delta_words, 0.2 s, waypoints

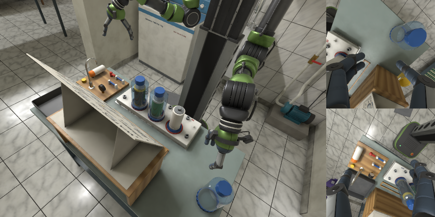R -196 445 888, 0 100 0, 100 0 1, 126, tips 0 -75 145, 12 74 146, -12 74 146. L 232 510 246, 0 100 1, -11 1 -99, 70, tips 0 44 145, 12 -43 147, -12 -43 146. Base. Camera 750, 9 76 65, 99 -12 0

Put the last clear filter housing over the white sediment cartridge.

R right 0 tipaway 0t500500500i500500500m500500500 L right 28 down 7 near 57 tipnear 1 ccw 4t500500500i500499500m500500500 B500500500
